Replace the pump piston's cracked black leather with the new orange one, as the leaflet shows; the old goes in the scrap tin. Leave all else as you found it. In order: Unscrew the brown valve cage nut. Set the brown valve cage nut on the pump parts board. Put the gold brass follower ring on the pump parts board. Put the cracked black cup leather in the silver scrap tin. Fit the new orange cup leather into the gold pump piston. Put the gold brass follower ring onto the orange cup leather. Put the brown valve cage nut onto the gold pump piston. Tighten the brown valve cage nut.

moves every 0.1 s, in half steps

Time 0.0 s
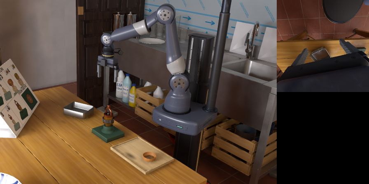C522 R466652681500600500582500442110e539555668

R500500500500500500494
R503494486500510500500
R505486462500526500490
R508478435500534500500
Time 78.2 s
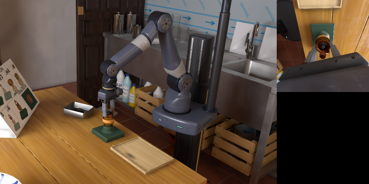C522 R474670604500600500438500422045e531561640

R503502499500608500500
R501502498501606498500
R501502498501604498500
R501502498500606500500
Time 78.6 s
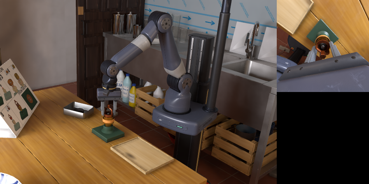C522 R474670604500600500401500489045e531561640

R501502498500606500500
R501502498500606500500
R499502497500600500500
R499502497500562500500
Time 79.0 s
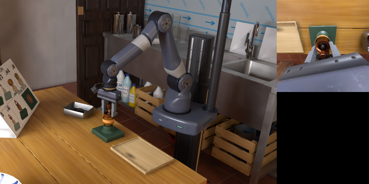C522 R474670604500600500421500561045e531561640

hold
R498502499500504500500
hold
hold
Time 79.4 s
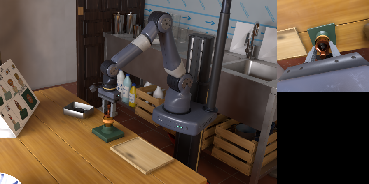C522 R474670604500600500428500569045e531561640

R498500499500500500515
R498498499500492500511
R500498500500454500500
R502498501500412500500
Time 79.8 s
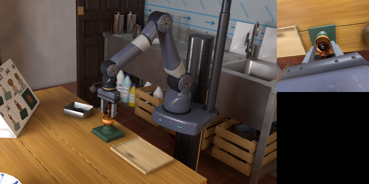C522 R474670603500600500419500558056e531561640

R502498501500394500500
R502498501500390500500
R499500502500390500500
R499500502500390500500
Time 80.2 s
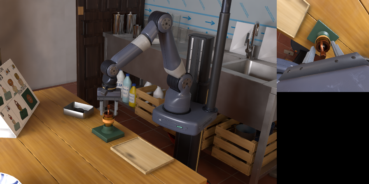C522 R474670603500600500402500481056e531561640

R502500501500392500500
R502498501500390500500
R502498501500390500500
R499500502500390500500
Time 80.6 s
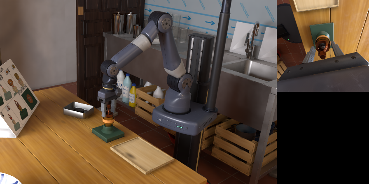C522 R474670603499600500447500415056e531561640

R499500502501390498500
R502498501501390498500
R502498501498392499500
R502500501498390499500
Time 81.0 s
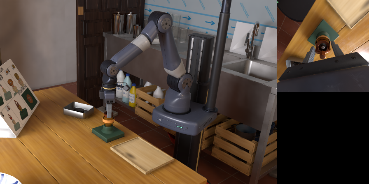C522 R474670603500600500526500403056e531561640

R499500502500390500500
R500500500500390500500
R502498501500392500500
R502498501499390502500
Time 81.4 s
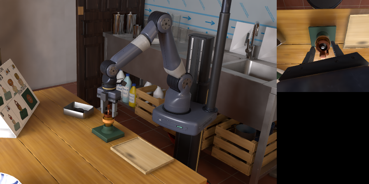C522 R474670603500600500588500453056e531561640

R501498503499388502500
R499500502500390500500
R499500502500390500500
R500500500500390500500
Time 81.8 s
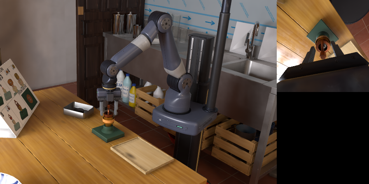C522 R474670603500600500595500532056e531561640

R502498501500390500500
R502498501500390500500
R502498501500388500500
R500500500500390500500
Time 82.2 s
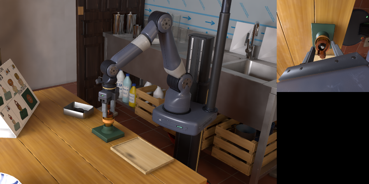C522 R474670603500600500540500592056e531561640

R499500502500392500500
R501500503498396499500
R501498503498436499500
R500498500499476502500
